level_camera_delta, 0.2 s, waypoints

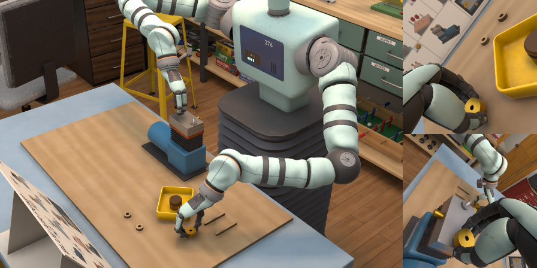R -61 767 1287, 0 100 0, 33 1 -94, 22, tips 12 23 104, 18 58 105, 4 57 105. L -23 942 968, -1 100 0, 88 1 47, 20, tips 13 -22 104, 18 -54 105, 4 -56 105. Base. Camera 1767, 0 55 83, 100 -1 0

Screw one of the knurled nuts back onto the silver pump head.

R499499500500483500502t500500500i500502500m499502500 L499500500500500500485t500485496i499508498m501507497 B500500500
